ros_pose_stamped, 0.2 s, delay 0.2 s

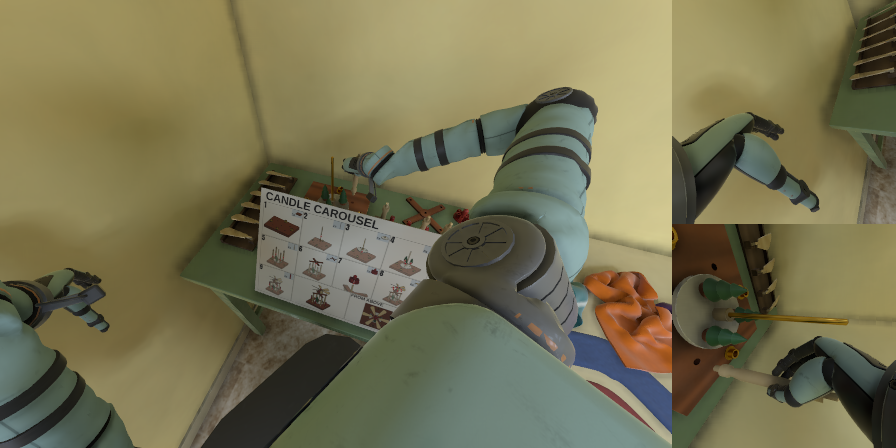R 464 -497 170, 27 -62 -74, 93 36 4, 10, tips 13 27 104, 20 49 105, 5 49 105. L 441 154 227, 0 0 -100, -100 0 0, 81, tips 13 10 103, 18 -89 104, 3 -90 105. Base. Head -41 49. Camera 85 -53 626, 44 -43 -78, -66 -75 4
right_pose: {position: {x: 0.4640, y: -0.4965, z: 0.1704}, orientation: {x: 0.532, y: 0.764, z: -0.189, w: 0.311}}
right_gripper: {position: 0.0098}
right_thumb: {thumb_x: 0.0128, thumb_y: 0.0267, thumb_z: 0.1043}
right_index: {index_x: 0.0198, index_y: 0.0488, index_z: 0.1049}
right_middle: {middle_x: 0.0053, middle_y: 0.0495, middle_z: 0.1052}
left_pose: {position: {x: 0.4406, y: 0.1542, z: 0.2271}, orientation: {x: 0.707, y: -0.707, z: -0.002, w: 0.000}}
left_gripper: {position: 0.0806}
left_thumb: {thumb_x: 0.0128, thumb_y: 0.0103, thumb_z: 0.1033}
left_index: {index_x: 0.0178, index_y: -0.0890, index_z: 0.1043}
left_middle: {middle_x: 0.0034, middle_y: -0.0895, middle_z: 0.1053}
base: {forward: 0.0000, left: 0.0000, turn_left: 0.000}
head: {pan: -0.719, tilt: 0.850}

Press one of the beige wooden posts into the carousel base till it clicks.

right_pose: {position: {x: 0.4623, y: -0.4945, z: 0.1485}, orientation: {x: 0.542, y: 0.759, z: -0.190, w: 0.306}}
right_gripper: {position: 0.0000}
right_thumb: {thumb_x: 0.0128, thumb_y: 0.0300, thumb_z: 0.1035}
right_index: {index_x: 0.0196, index_y: 0.0477, index_z: 0.1046}
right_middle: {middle_x: 0.0054, middle_y: 0.0474, middle_z: 0.1046}
left_pose: {position: {x: 0.4405, y: 0.1541, z: 0.2272}, orientation: {x: 0.707, y: -0.707, z: -0.001, w: 0.000}}
